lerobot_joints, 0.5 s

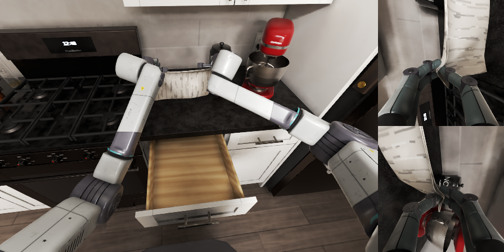R joints 68 35 -66 93 16 -66 65, 793 -210 1140, 88 -8 -47, 47 -4 88, 0, tips 0 -6 146, 12 5 147, -12 5 147. L joints 48 -6 -25 84 -1 -65 15, 794 52 1141, 86 -23 -46, -45 12 -89, 0, tips 0 4 146, 12 -7 147, -12 -8 148. Torso joints 305. Camera 117 -11 1484, 68 -9 -73, -12 -99 1
{"right_j1.pos": 68.5, "right_j2.pos": 35.5, "right_j3.pos": -66.3, "right_j4.pos": 92.8, "right_j5.pos": 15.6, "right_j6.pos": -65.5, "right_j7.pos": 64.7, "right_grip.pos": 0, "right_thumb_x.pos": 0.0, "right_thumb_y.pos": -5.8, "right_thumb_z.pos": 145.7, "right_index_x.pos": 11.5, "right_index_y.pos": 5.2, "right_index_z.pos": 147.0, "right_middle_x.pos": -11.5, "right_middle_y.pos": 4.9, "right_middle_z.pos": 147.5, "left_j1.pos": 47.6, "left_j2.pos": -6.1, "left_j3.pos": -24.9, "left_j4.pos": 83.8, "left_j5.pos": -0.5, "left_j6.pos": -64.6, "left_j7.pos": 14.8, "left_grip.pos": 0, "left_thumb_x.pos": 0.0, "left_thumb_y.pos": 4.2, "left_thumb_z.pos": 146.4, "left_index_x.pos": 11.5, "left_index_y.pos": -6.7, "left_index_z.pos": 147.3, "left_middle_x.pos": -11.5, "left_middle_y.pos": -7.9, "left_middle_z.pos": 147.5, "t1.pos": 304.8}

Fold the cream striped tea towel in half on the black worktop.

{"right_j1.pos": 65.5, "right_j2.pos": 36.1, "right_j3.pos": -66.7, "right_j4.pos": 93.5, "right_j5.pos": 12.8, "right_j6.pos": -64.3, "right_j7.pos": 66.5, "right_grip.pos": 0, "right_thumb_x.pos": 0.0, "right_thumb_y.pos": 25.3, "right_thumb_z.pos": 124.7, "right_index_x.pos": 11.5, "right_index_y.pos": -19.6, "right_index_z.pos": 132.8, "right_middle_x.pos": -11.5, "right_middle_y.pos": -21.8, "right_middle_z.pos": 132.1, "left_j1.pos": 44.3, "left_j2.pos": -5.7, "left_j3.pos": -25.4, "left_j4.pos": 84.9, "left_j5.pos": -1.7, "left_j6.pos": -62.5, "left_j7.pos": 15.2, "left_grip.pos": 0, "left_thumb_x.pos": 0.0, "left_thumb_y.pos": -13.1, "left_thumb_z.pos": 137.2, "left_index_x.pos": 11.5, "left_index_y.pos": 6.8, "left_index_z.pos": 141.1, "left_middle_x.pos": -11.5, "left_middle_y.pos": 6.5, "left_middle_z.pos": 141.2, "t1.pos": 304.8}
